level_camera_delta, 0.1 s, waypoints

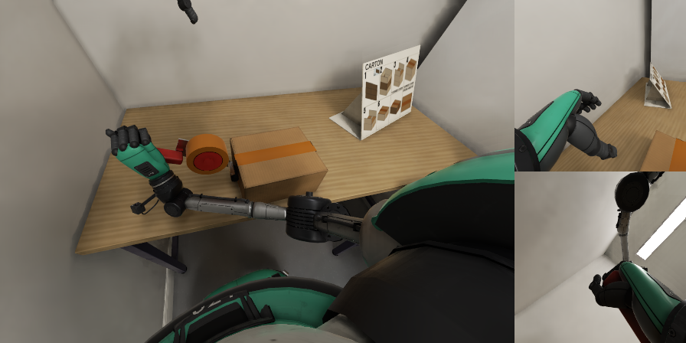R -301 273 331, -42 -33 85, -14 -90 -42, 0, tips 38 65 102, 20 35 74, 6 33 72, -9 31 68, -23 37 54. L -106 72 473, 48 86 14, -26 29 -92, 85, tips 15 3 124, 21 -97 125, 4 -97 125, -12 -97 122, -27 -96 106. Base. Camera 1325, 3 80 60, 100 -4 0

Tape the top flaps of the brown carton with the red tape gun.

R500510500500500496500t496509494i500506478m500508480r499510479l501500500 L501500499500500500499t500500500i500500500m500500500r500501500l500498499 B500500500
